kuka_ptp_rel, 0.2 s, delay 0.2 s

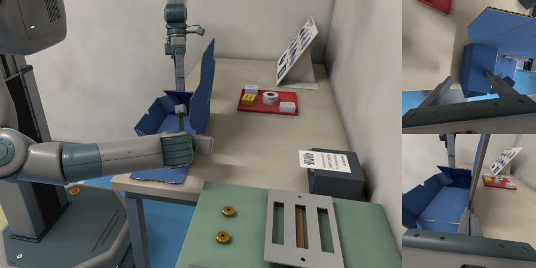R joints 34 32 -37 78 -74 71 -77, 617 -99 822, -2 91 -42, 100 1 -3, 3. L joints 77 51 -97 125 -109 55 -83, 506 125 878, 14 -43 -89, 30 -84 45, 106. Torso joints 727. Base. Camera 806 -909 1313, -19 85 -50, 98 21 -1

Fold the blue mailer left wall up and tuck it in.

R: GRIP(0.5)
L: PTP_REL {A1 -1.30, A2 -1.45, A3 0.92, A4 3.03, A5 -4.74, A6 5.45, A7 12.38}
L: GRIP(118.8)
